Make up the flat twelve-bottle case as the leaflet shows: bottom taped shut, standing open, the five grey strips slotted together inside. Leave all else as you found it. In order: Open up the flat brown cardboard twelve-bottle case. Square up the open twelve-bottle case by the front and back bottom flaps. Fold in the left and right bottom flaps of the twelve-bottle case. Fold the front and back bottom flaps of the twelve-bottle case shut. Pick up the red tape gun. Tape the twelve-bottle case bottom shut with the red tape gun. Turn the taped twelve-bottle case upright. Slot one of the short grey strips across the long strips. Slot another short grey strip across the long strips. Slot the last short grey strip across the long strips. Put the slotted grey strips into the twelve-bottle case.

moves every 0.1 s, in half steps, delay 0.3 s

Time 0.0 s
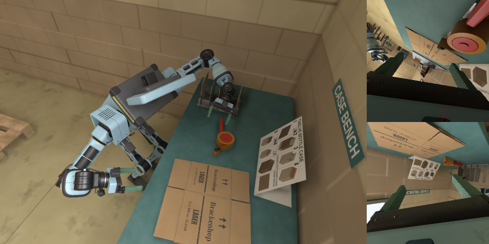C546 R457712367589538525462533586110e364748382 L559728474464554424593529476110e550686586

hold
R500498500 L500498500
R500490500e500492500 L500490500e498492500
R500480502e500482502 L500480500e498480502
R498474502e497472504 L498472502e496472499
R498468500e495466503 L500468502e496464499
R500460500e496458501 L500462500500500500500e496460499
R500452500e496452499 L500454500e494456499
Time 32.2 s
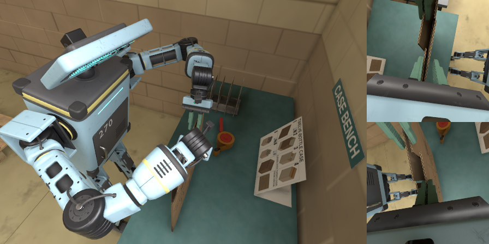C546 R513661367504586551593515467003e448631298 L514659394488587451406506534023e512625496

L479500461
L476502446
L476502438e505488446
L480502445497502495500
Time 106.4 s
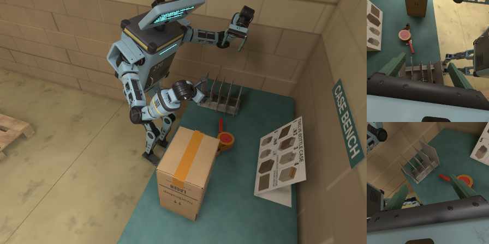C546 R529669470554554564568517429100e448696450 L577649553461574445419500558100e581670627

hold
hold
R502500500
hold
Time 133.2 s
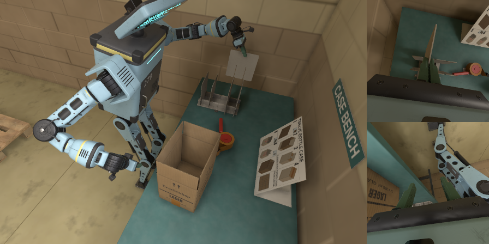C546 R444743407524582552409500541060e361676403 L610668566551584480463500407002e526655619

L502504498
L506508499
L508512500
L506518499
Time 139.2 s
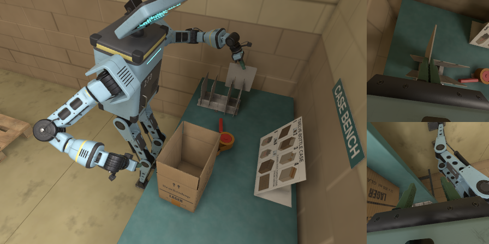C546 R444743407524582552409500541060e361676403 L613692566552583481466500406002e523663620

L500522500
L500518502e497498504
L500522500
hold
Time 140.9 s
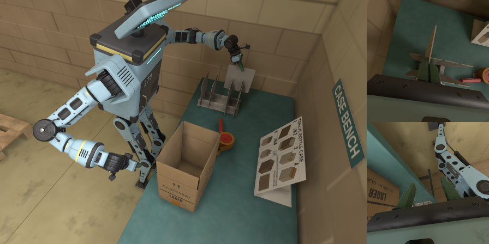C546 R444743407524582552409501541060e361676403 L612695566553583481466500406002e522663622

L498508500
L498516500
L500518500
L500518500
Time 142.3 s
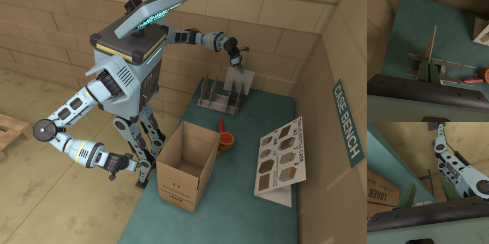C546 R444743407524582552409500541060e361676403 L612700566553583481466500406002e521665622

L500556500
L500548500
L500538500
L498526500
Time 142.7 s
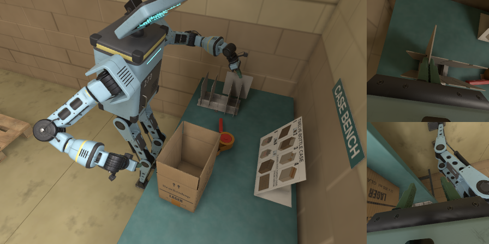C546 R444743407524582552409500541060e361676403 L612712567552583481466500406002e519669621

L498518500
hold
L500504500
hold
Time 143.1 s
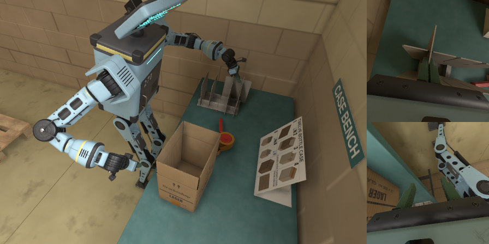C546 R444743407524582552409500541060e361676403 L612720566553583481466500406002e519671620

hold
L500500500500500500523
hold
hold
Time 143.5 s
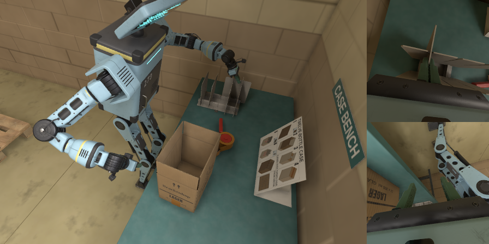C546 R444743407524582552409500541060e361676403 L612721566552583481466500406002e519672620

hold
L500496500
L500480500
L500460500500502500510
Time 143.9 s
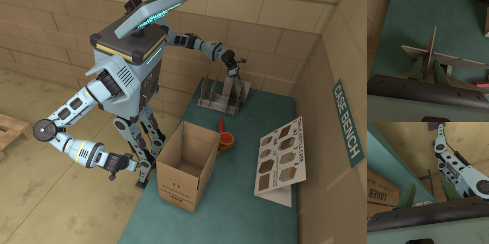C546 R444743407524582552409500541060e361676403 L612721566552583481466500406025e519672620

L494440501500508500500
L484432499500516500500
L462456495500538502500
L439486490502562502500
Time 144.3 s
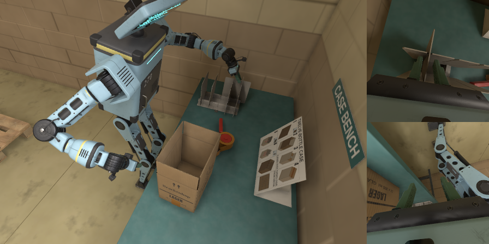C546 R444743407524582552409500541060e361676403 L612716566552583481466500406033e519670621

L428500492500572502500
L426502492500572502500
L426502492500572502500
L424502493500572502500
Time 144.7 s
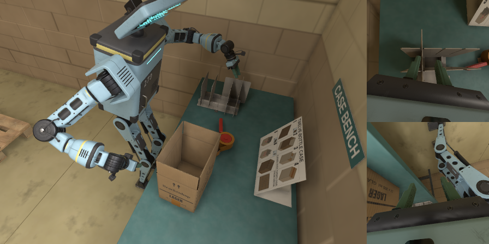C546 R444743407524582552409500541060e361676403 L604707565545583468441500419035e515663627

L425502495500574502500
L425502497500574502500
L423502497500572502500
L427502500500568502500e502496500
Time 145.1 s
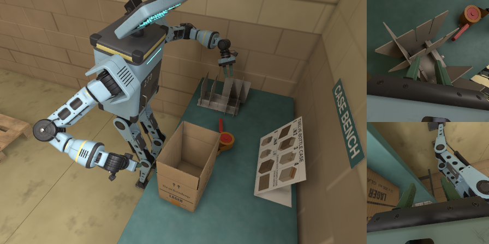C546 R444743407524582552409500541060e361676403 L587707563521584449408501462035e510659632

L441502501500558502500
L457500502500542502500
L477500502500522502500
hold
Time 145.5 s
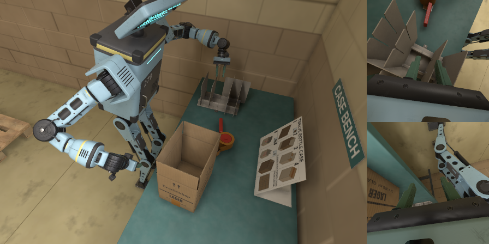C546 R444743407524582552409500541060e361676403 L571707563492584446401501515035e509658633

hold
hold
L500532500500500500495
L500564500
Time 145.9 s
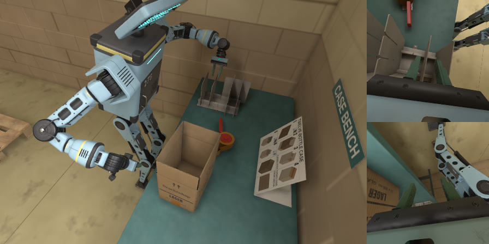C546 R444743407524582552409500541060e361676403 L565707563481584448406500534035e510658633

L500568500
L500550502
L500526500
L500508500
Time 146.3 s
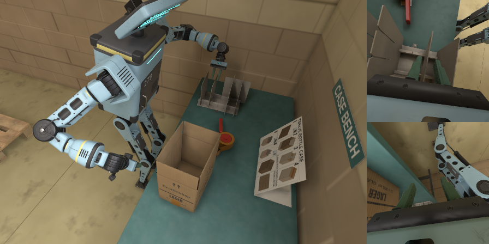C546 R444743407524582552409500541060e361676403 L565716563481584448406500534030e510661632

hold
L500500500502500500470
hold
hold
hold
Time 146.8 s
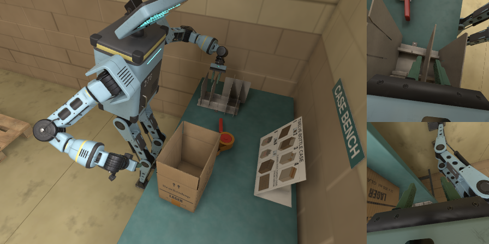C546 R444743407524582552409500541060e361676403 L565721563481584448406500534030e510663631

hold
hold
L498488500
L498470502
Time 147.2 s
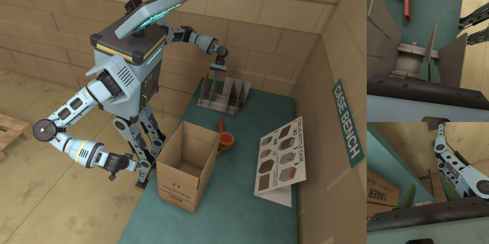C546 R444743407524582552409500541060e361676403 L565721563481584449406500534002e510663631

L497446504
L496426501
L498408500
L500396500
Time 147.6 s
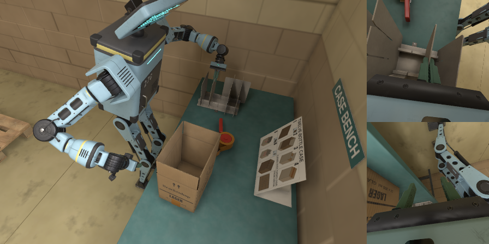C546 R444743407524582552409500541060e361676403 L565716563481584449406500534002e510662632

L502390500
L502388500
L500390498e513478494
L503394496500496500500e518482489
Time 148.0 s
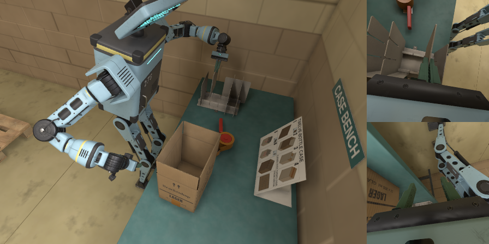C546 R444743407524582552409500541060e361676403 L564695564481584449406500534002e510656633

L517416487500480500500
L530448473500462500500
L542474461498448500500
L551494457498438498500
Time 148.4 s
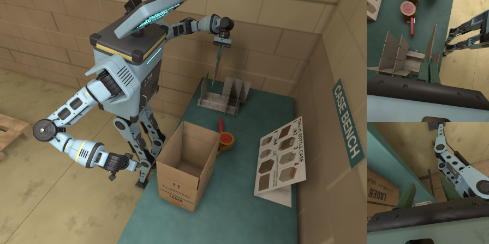C546 R444743407524582552409500541060e361676403 L565672563483584449405500531002e513651632

L554502456500434498500
L553502458500434498500
L551502459500434498500
L551502459500432498500
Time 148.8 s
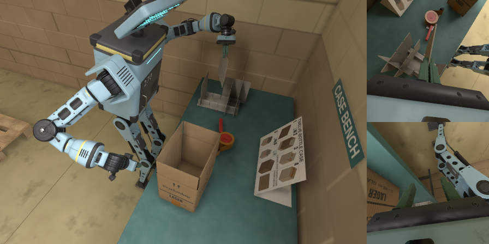C546 R444743407524582552409500541060e361676403 L575667555505584446400500490002e516652629

L551502459498432498500
L551502461498434500500
L550502463500434500500
L548502465500434498500
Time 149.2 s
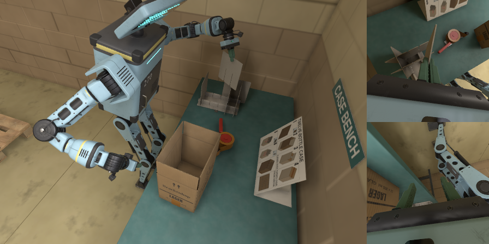C546 R444743407524582552409500541060e361676403 L586667546531584456418500443002e522654624

L536502471500446498500
L524500480500462500500e529498459
L514500493500480500500e514494480
hold
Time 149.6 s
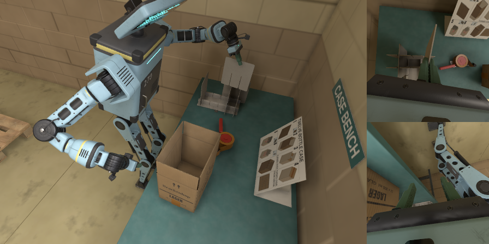C546 R444743407524582552409500541060e361676403 L597668537549584477458500409002e534658608

hold
hold
hold
hold
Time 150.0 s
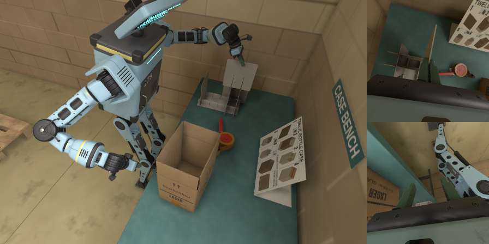C546 R444743407524582552409500541060e361676403 L599668536551584481466500406002e536657606

L502504498
L505508497
L507512497
L507518497
L504522499
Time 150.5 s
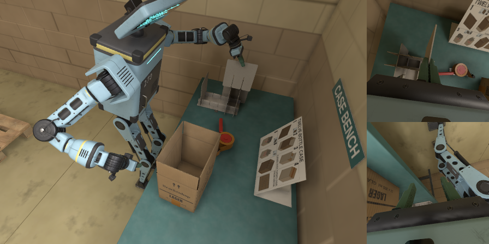C546 R444743407524582552409500541060e361676403 L600668536551584481466500406002e536657606

L502524500
L500532500
L498544498
L498554498
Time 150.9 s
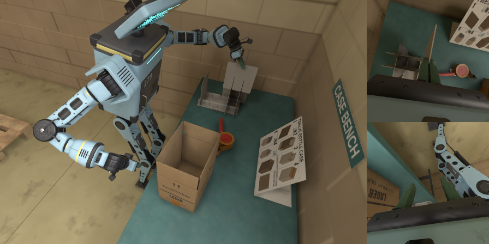C546 R444743407524582552409500541060e361676403 L601673535551584481466500406002e536659605

L498564500
L500568500
L500564500
L500550500
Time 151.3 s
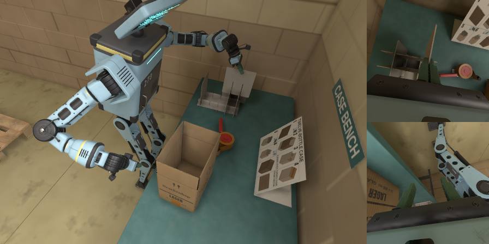C546 R444743407524582552409500541060e361676403 L601683535551584482466500406002e534662607

L498534500
L498522500
L498518500
L500518500
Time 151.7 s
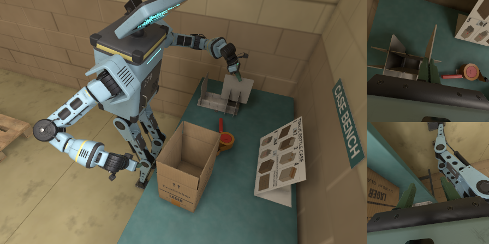C546 R444743407524582552409500541060e361676403 L601696535551584482466500406002e531668608

hold
hold
L500506500
L500498498
L500494498
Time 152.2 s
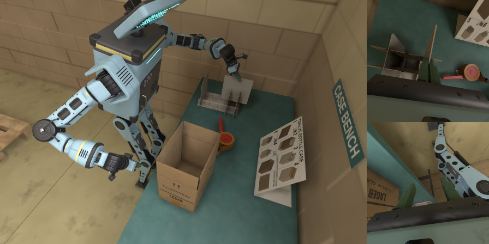C546 R443743407524582552409500541060e361676403 L600696535552583481466500406002e531668608

L498494500501500504500
hold
hold
hold
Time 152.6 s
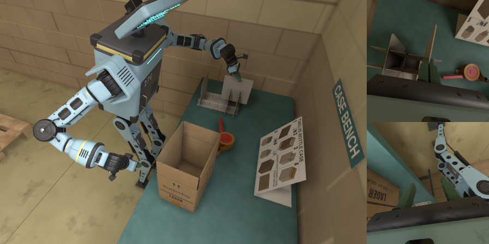C546 R444743407524582552409500541060e361676403 L601696535551584482466500406002e531668608

L500508500
L498514500
L498518500
L498516500
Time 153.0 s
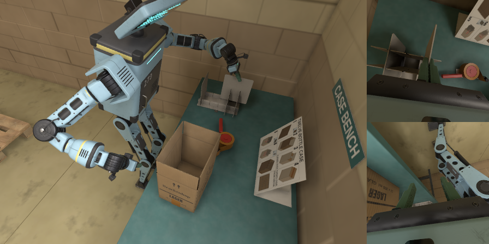C546 R444743407524582552409500541060e361676403 L600695535550584482466500406002e531668608

L500510500
L500504500
hold
hold
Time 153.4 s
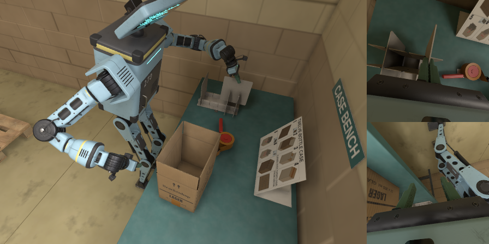C546 R444743407524582552409500541060e361676403 L600699535550584482466500406002e531669608

L500512500
L500526500
L500544500e493508505
L498554500
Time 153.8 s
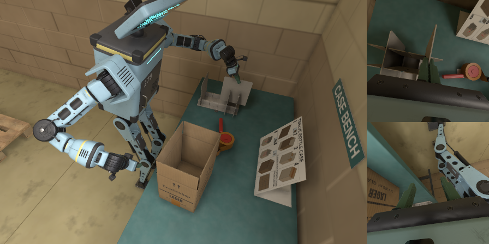C546 R444743407524582552409500541060e361676403 L600699535551584482466500406002e531669608

L500558500
L500558500
L500546500
L498536500
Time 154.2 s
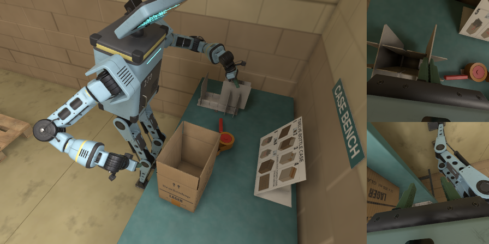C546 R444743407524582552409500541060e361676403 L600709535550584482466500406002e529671608

L498524500
L498518500
hold
hold
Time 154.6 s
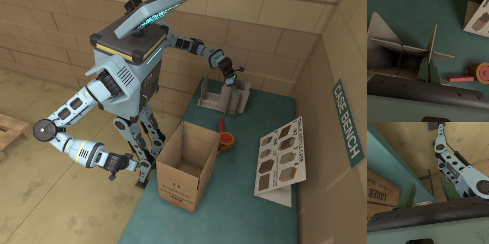C546 R444743407524582552409500541060e361676403 L600719535550584482466500406002e528675608

L500500500
hold
L500500500500500500523
hold
hold
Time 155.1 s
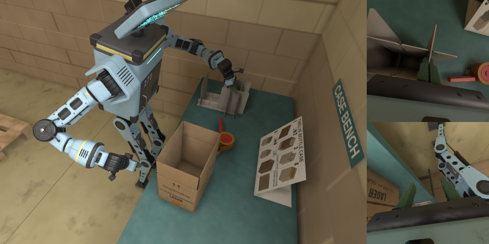C546 R444743407524582552409500541060e361676403 L600721535550584482466500406002e527676608

hold
L500498500
L500482500
L500460502500502500510
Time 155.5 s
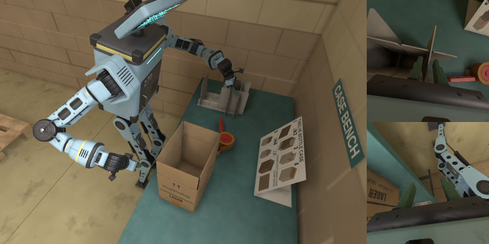C546 R444743407524582552409500541060e361676403 L600721535550584482466500406025e527676608

L493440505500508500500
L481434513500516500500
L458454528500540500500
L432486544500562502500
